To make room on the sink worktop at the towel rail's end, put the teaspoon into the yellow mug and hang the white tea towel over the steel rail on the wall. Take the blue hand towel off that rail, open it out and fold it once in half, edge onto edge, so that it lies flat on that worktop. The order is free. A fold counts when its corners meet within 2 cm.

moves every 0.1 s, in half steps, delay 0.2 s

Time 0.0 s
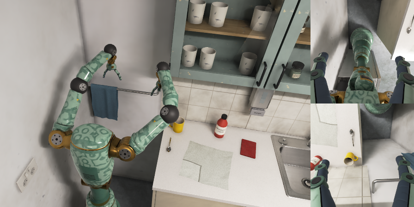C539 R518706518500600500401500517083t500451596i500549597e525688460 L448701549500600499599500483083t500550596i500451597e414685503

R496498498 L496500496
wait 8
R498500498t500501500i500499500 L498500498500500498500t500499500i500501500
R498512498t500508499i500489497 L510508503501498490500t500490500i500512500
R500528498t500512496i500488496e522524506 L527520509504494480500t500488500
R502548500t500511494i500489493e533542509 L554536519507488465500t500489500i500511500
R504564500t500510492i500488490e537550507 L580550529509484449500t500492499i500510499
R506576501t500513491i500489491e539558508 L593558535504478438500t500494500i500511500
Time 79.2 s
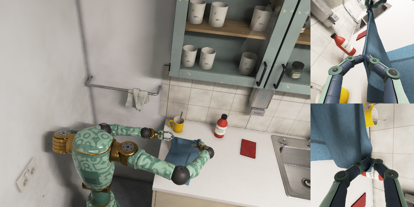C539 R578779500488551585511415552000t500507593i500509598e539745419 L541782516599513502493565424000t500507597i500498595e436768509

hold
hold
hold
hold
hold
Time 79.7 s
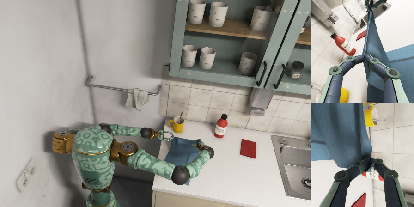C539 R578779500488551585511415552000t500507593i500509598e539745419 L541782516599513502493565424000t500507597i500498595e436768509

hold
hold
hold
Li500535449
Lt500460461i500533452
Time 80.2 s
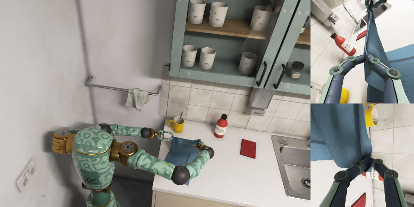C539 R578779500488551585511415552000t500507593i500509598e539745419 L541782516599513502493565424000t500509597i500503593e436769509

hold
hold
hold
hold
hold
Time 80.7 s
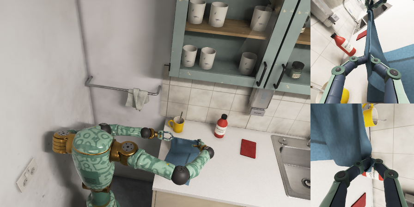C539 R578779500488551585511415552000t500507593i500509598e539745419 L541782516599513502493565424000t500508597i500502593e436769509

R497508486498500496500 L489510493506504503500
R494516477497500494500 L485518485514508505500
R489530465497500492500e488516479 L480530472515510507500
R486542455499502492500e481530468 L476544460515510507500
R481554444499502492500e472536459 L471556449515510507500
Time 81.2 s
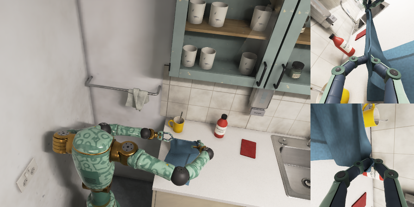C539 R577783497490552585508416553000t500507593i500509598e538746416 L540786513599516498487570430000t500508597i500502594e435769510

R478562436499500492500 L467564443515510507500e478556480
R476566434499504492500 L467568439517510508500e478556478
R476564434497508494500 L467566441519512510500i500533451e482544480
R478560438499508494500 L467560445519514510500e483532484
R481558442499508494500 L469556447519512510500e487526487
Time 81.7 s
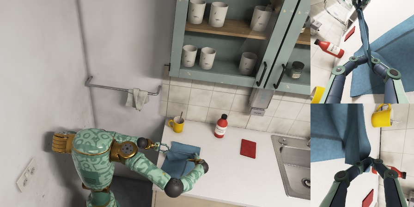C539 R571797484494553585506415553000t500507593i500509598e529755404 L535800499597523493477579443000t500508597i500502594e430781505

R485556448498510496500 L472548453519510510500e489522487
R486552453498512496500 L474542459517510510500
R488548455500512496500 L473538461515510509500
R488544459500512498500 L473536463513508507500i500533450
R489534465498508498500 L477530470509504507500i500533449
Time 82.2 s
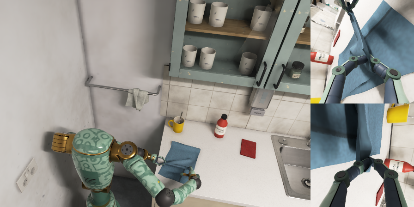C539 R567812471503552585508415552000t500507593i500509598e520763398 L530813486594533488465585460000t500507597i500502595e428787501

R493522471 L480520478506500505500
R496514478498502496500 L483514484504500502500
R499508484 L485510491504500504500
L486506495i500533448
Lt500462462
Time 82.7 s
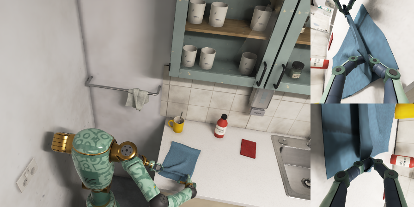C539 R564819465507552585510415551000t500507593i500509598e515767396 L527819480592538489461586467000t500507597i500501595e427790498

hold
R501500492
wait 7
R503498494t500524471 Lt500464466i500533449
R502496496t500518480i500459455 L490500501t500467473i500531463
R502494496t500501495i500472480 L492496501t500484490i500515487
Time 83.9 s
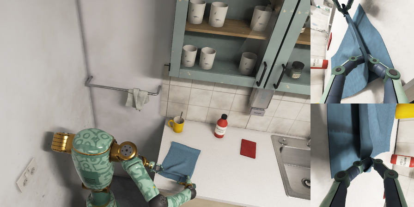C539 R564819465507552585510415551000t500507593i500509598e515767396 L527819480592539489460586467000t500507597i500501595e427790497

R504494496t500482502i500498496 L490496501t500504499i500489501
R505496492t500480503i500507498 L486496499t500509499i500485501
R507498487t500482502i500510499 L480498496t500510499i500486500
R509498485t500485502i500496498 L476496494t500506501i500491501
R515494485t500491502i500471483 L472494493i500497501
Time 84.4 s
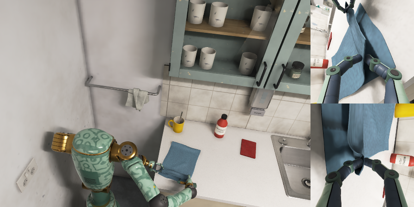C539 R565818464508552585510415552008t500490596i500508596e516766396 L526818480592539489460586467009t500511596i500491596e425791499

R520490484t500484502i500502501 L466490495t500499500
R520484480t500506499 L462484495t500499500
R510464477 L460466494i500501500
R496440476e490458477 L461448492
R488428473e486448473 L460438494
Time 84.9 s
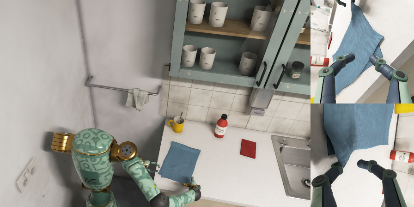C539 R570815460508553585509415552019t500478598i500507595e516764395 L518815479591539489460586467017t500514596i500486597e417793502

R486428473e482452474 L462436495
R488436477i500501500e480460478 L468444495
R490446481e485468485 L474454496
R491462487 L482468496
R495476491 L488480497
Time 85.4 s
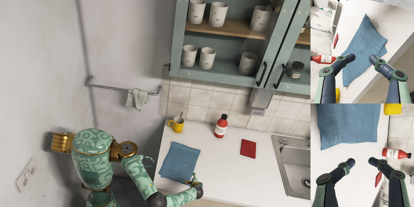C539 R568797454508553585509415552017t500485596i500513597e512752389 L508799478592539489460586467017t500514596i500486597e411789508

R496488496 L494490499
hold
hold
hold
hold
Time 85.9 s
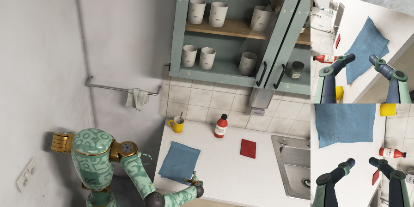C539 R567793452508553585509415552017t500485596i500514597e511750388 L507796478592539489460586467017t500514596i500486597e411789509

hold
R496498502 L496500500
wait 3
R491500505483488512500t500498500i500503500 L493494507
R481500512466478523500 L486490521
R465504527462486517500 L478484542
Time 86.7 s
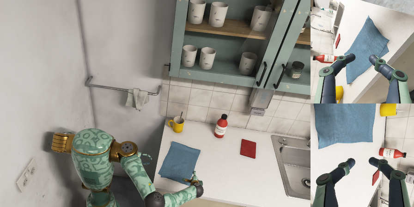C539 R567793453506554584510416553017t500485596i500514597e513747389 L506796478592539489460586467017t500514596i500486597e410788510

R451506536461498505500 L468478559
R440506541461510490500 L464476565e458448544
R436508542463516483500 L466476563
R436508544467510489500 L476482546501498506500
R438508545466502503500e546406615 L485488527503498512500
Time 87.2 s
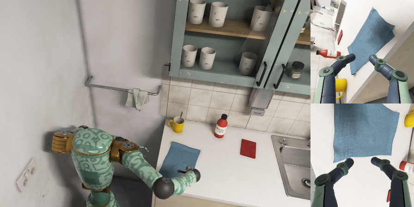C539 R554796463503583556513444582022t500483596i500516597e521722399 L499790494592539489460586467017t500514596i500486597e400777520

R440512543467496513500e541432620 L493494511
R440512541466494517500e535456618
R444514537460496518500e530476611
R453520530457500514500e527494605
R466532523462502503500e520502614
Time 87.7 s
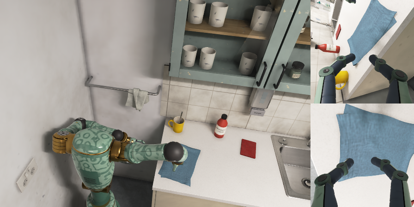C539 R538800474492596525514476596022t500483596i500516597e532705431 L497789498589544491456584468017t500514596i500486597e399772522

R476546516473504491500e510508631
R485558509485502491500e510522615
R492560501492502495500e515542574 L496498498
R496556496e524552528
R496548496498502498500
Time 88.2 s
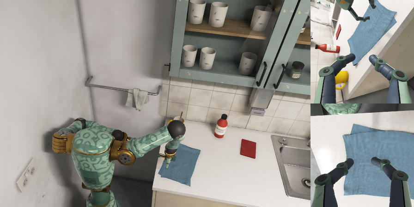C539 R532813479494600503516498599022t500483596i500516597e535709459 L497789498590544490456584468017t500514596i500486597e399772522

R496536496
R498524498500500496500
R498514498
R496508498t500504500i500495500
hold
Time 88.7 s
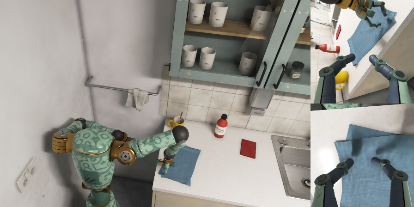C539 R532822478496600502517499599022t500483596i500516597e541720457 L497789498590544490456584468017t500514596i500486597e399772522

Rt500504500i500495500
Rt500504500i500495500
Rt500504500i500495500
Rt500504500i500495500
Rt500504500i500495500
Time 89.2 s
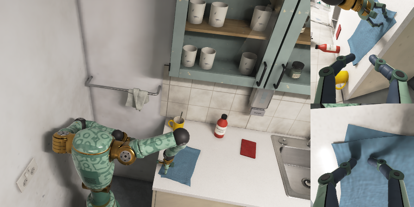C539 R532823478497600502517499599009t500490596i500510597e541721456 L497789498590544490456584468017t500514596i500486597e399772522

Rt500505500i500495500
Ri500495500
Rt500505500i500495500
Rt500504498i500493497
R498494498t500517490i500476483
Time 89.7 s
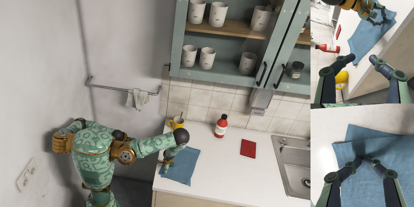C539 R532823478497600502517499599000t500495597i500504597e541721456 L497789498590544490456584468017t500514596i500486597e399772522

R498488498t500527477i500465461
R496484498t500531467i500464445
R496484498500500502500
Rt500525472
Rt500521480i500464457
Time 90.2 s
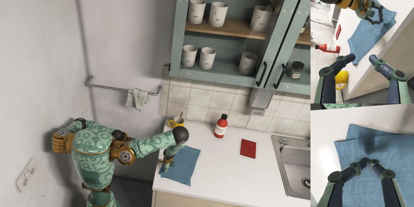C539 R532820478496600502517499599000t500502593i500504597e540717458 L497789498590544490456584468017t500514596i500486597e399772522

Rt500516486i500468469
Rt500509492i500475481
Rt500506495i500481487
Rt500500498i500489493
Rt500488501i500505499
Rt500481502i500517502
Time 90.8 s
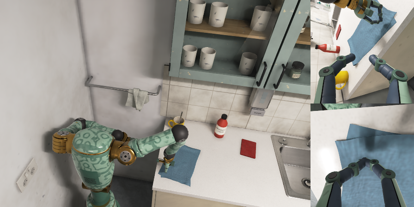C539 R532820478495600502517499599000t500499593i500503597e539717458 L497789498590544490456584468017t500514596i500486597e399772522

Rt500482502i500518503
Rt500489501i500514502
Rt500497501i500506500
Ri500501499
Rt500501501
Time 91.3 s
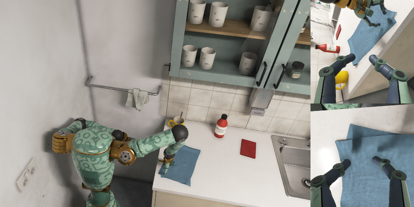C539 R532820478495600502517499599029t500479595i500520598e539717458 L497789498590544490456584468017t500514596i500486597e399772522

R498502498500500498500t500501500i500499499
R496504498t500501500
R496510496498500496500t500501500i500499499
R496514496497500494500
R496512498t500501501
R496506498500500496500t500501501i500499500
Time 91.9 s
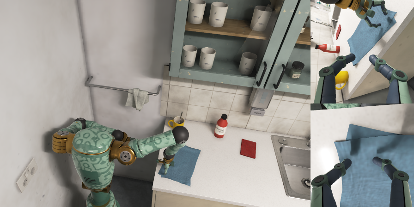C539 R532822478498600501517500599026t500481596i500518597e541721456 L497789498590544490456584468017t500514596i500486597e399772522

R498502498
Rt500503499i500493498
Rt500508498i500486496
Rt500515495i500478491
Rt500525487i500468478
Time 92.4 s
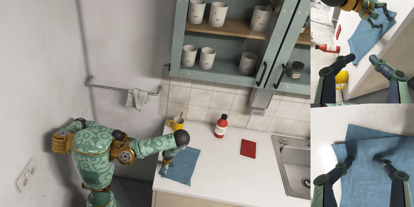C539 R532823478500600500517500599018t500484595i500513595e542722455 L497789498590544490456584468017t500514596i500486597e399772522

Rt500530476i500466462
Rt500527477i500469464
hold
Rt500526477
Ri500469465
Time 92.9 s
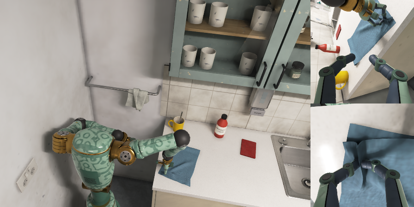C539 R532824478500600501517499599000t500494593i500502591e542722455 L497789498590544490456584468017t500514596i500486597e399772522

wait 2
R496494498t500526477
R496490498
R494484499
R492482503
R485488509
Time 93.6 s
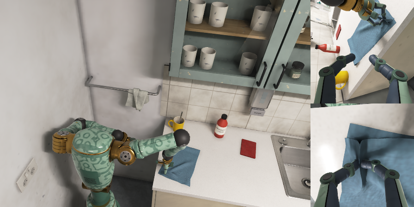C539 R532822478500600501517499599000t500494593i500502591e541720456 L497789498590544490456584468017t500514596i500486597e399772522

R481494514
R480496516
R480498516
R481504512
R485508509
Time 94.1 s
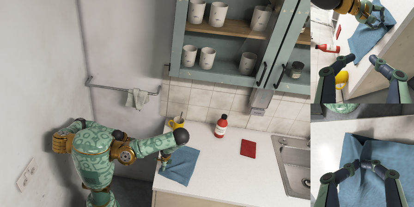C539 R528820482500600501517499599000t500494593i500502591e541721457 L497789498590544490456584468017t500514596i500486597e399772522

R492508503
R496506500
hold
R498500498
hold
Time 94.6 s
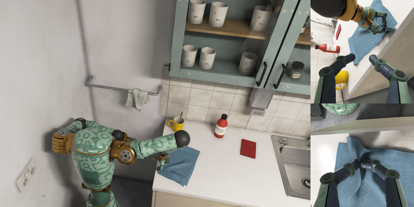C539 R526822484500600501517499599000t500494593i500502591e543725456 L497789498590544490456584468017t500514596i500486597e399772522

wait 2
Rt500520486i500474478
Rt500504499i500493498
Rt500491503i500512505
Rt500489503i500515505
Rt500489502i500517504
Rt500495501i500509502
Rt500499500i500503500
